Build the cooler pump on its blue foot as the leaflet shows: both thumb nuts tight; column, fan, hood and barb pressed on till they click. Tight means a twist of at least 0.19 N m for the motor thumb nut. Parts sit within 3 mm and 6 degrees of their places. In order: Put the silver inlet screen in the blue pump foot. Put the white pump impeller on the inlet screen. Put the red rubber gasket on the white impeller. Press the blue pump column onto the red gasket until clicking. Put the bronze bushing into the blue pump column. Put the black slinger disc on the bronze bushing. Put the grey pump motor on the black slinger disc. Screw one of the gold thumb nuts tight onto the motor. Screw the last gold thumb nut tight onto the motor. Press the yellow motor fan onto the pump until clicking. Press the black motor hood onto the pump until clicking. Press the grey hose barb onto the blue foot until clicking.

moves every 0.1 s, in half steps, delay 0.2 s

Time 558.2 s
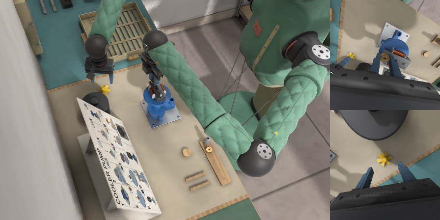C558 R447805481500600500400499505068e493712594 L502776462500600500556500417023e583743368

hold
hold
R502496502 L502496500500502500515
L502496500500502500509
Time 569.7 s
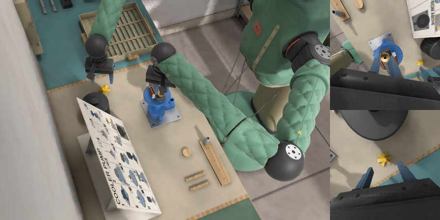C558 R447805481499600500400499505068e493712594 L508775446500600500403500523023e600732361

L504506498500602500500e490524500
L504504498500606498500e490520500
L504504498498606498500e488522502
L502502498498608500500e488524502
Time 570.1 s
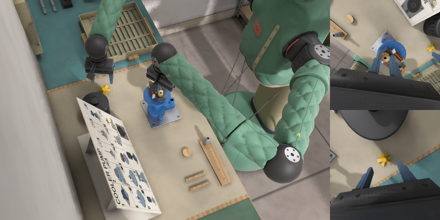C558 R447805481500600500400499505068e493712594 L509775446499600500425499566023e600734360

L502502498498606500500e488524502
L500502496498606500500e488522502
L500500496498608500500e488522502
L500500496498608500500e488522502
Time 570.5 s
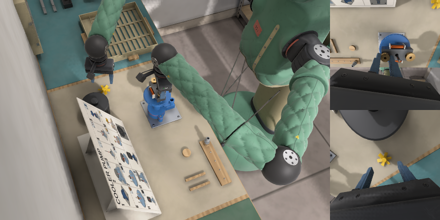C558 R447805481499600500400499505068e493712594 L509775446500600500492500600023e599738360

L498500496498606500500e488522504
L498500496498604500500e488520504
L498500496498604500500e488520504
L498500496498604500500e486520504
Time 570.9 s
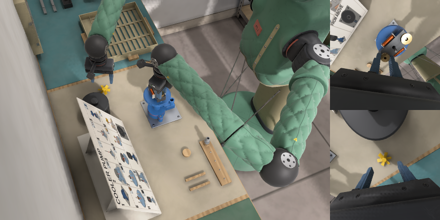C558 R447805481499600500400499505068e493712594 L509775445500600500565500576023e598741359

L498502498498608500500e486522504
L498502498498604500500e488518504
L498502498498606500500e488520504
L496500500498606500500e486522504
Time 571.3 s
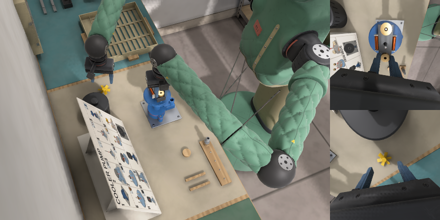C558 R447805481499600500400499505068e493712594 L508775445500600500600500509023e597744359

L498500500500606500500e486520506
L498500500500608500500e488516506
L498500502498604502500e488516506
L498498502498606502500e486518506
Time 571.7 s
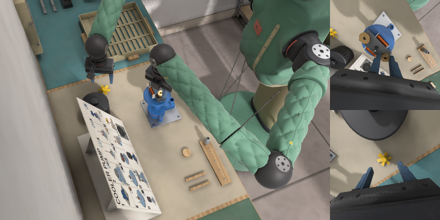C558 R447805481499600500400499505068e493712594 L508775445501600500577500436023e596747360

L500496502500606500500e486518506
L500494502500604500500e488514506
L500494504498604502500e488514506
L500492504500598502500e488514506
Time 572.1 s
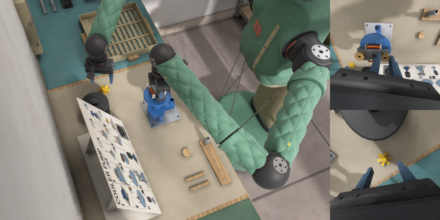C558 R447805481499600500400499505068e493712594 L508775446500600500510500400023e595749360

L500492502500564500500e490512504
hold
hold
hold
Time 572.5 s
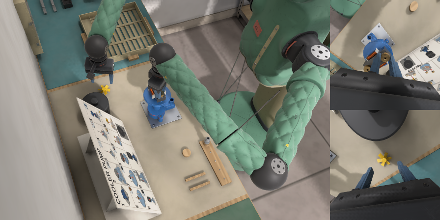C558 R447805481499600500400499505068e493712594 L508775446500600500448500415023e594751361

L500492500500454502514
L502494500500408502510
L502494500498386500500e496492502
L504496502498388500500e498488502
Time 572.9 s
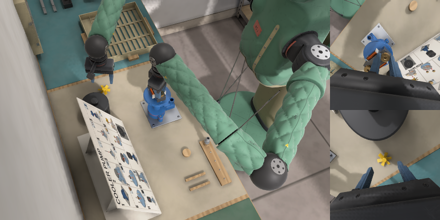C558 R447805481499600500400499505068e493712594 L508775446500600500456500410023e594751360

L504498502500390500500e498492502
L504500502500388500500e500496500
L502498502500390502500e498492502
L504500504500388502500e498494502
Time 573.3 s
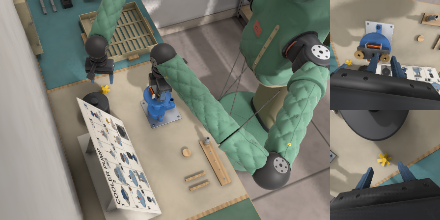C558 R447805481500600500400500505068e493712594 L508775446500600500537500407033e596748360

L502496502500388500500e496492504
L502496502500388500500e496492504
L502496504500388500500e494494504
L502496504500388500500e494492504
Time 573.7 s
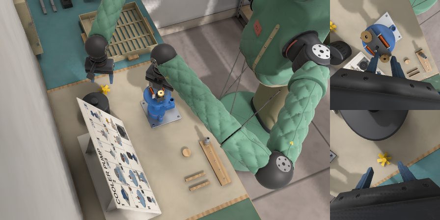C558 R447805481499600500400499505068e493712594 L508776446500600500593500463033e597745360

L502498502500388500500e496492504
L502498502500388500500e496494504
L500496502500390500500e496492504
L500496502500388500500e496490504
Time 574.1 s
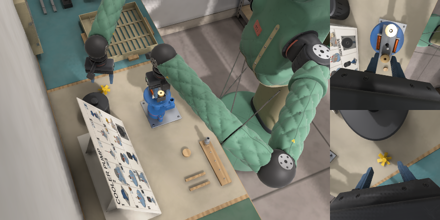C558 R447805481500600500400499505068e493712594 L508776446500600500590500544033e598742360

L502496502500388500500e496492504
L502496502500388500500e494492504
L502496504500388502500e496490504
L502496504500390502500e496490504
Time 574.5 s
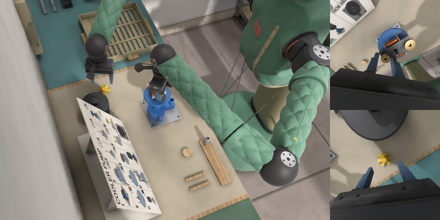C558 R447805481500600500400500505068e493712594 L508776445500600500539500592033e598739360

L502498504500388500500e494492504
L502496502500388500500e494490504
L502498502500386500500e496488506
L502498502500388500500e496490506
